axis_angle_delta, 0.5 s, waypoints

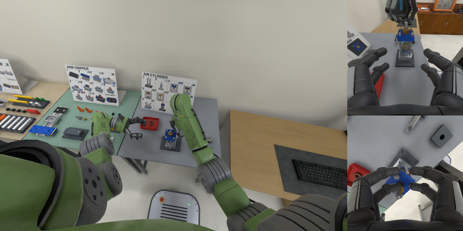R 475 34 173, 0 0 -100, -77 -64 0, 16, tips 18 -16 130, 18 16 131, -18 17 131, -18 -16 131. L 461 259 160, 0 -97 -26, -100 0 0, 72, tips 18 44 147, 18 -44 147, -18 -43 147, -18 44 146. Base. Camera 106 13 843, 58 8 -81, 14 -99 0

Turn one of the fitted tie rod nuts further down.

right position: 2.1 1.6 -0.6; rotation: 0.00 -0.01 1.00 29.3; gripper: 1.6; thumb: 0.0 0.0 0.0; index: 0.0 0.0 0.0; middle: 0.0 0.0 0.0; ring: 0.0 0.0 0.0
left position: 0.0 0.0 0.0; gripper: 7.3; thumb: 0.0 0.0 0.0; index: 0.0 0.0 0.0; middle: 0.0 0.0 0.0; ring: 0.0 0.0 0.1
base: 0.0 0.0 0.0
